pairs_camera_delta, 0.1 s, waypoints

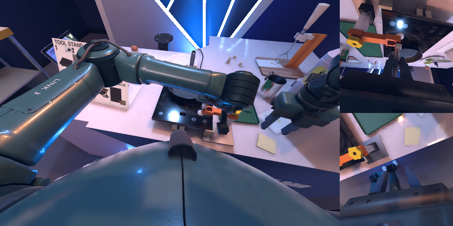R 326 46 387, 0 59 81, 94 27 -20, 48. L 142 -48 453, 4 -3 100, -97 -24 3, 18. Base. Head 4 54. Camera 552, 0 -59 -81

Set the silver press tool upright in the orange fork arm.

R: position x=+0 y=+0 z=+1 rotation rx=+0.2 ry=-0.3 rz=+0.3 | L: position x=+8 y=+1 z=-2 rotation rx=+0.0 ry=+0.4 rz=-0.2 grip=-18 | base forward=+0 left=+0 turn_left=+0.0 | head pan=-0.2 tilt=-0.1
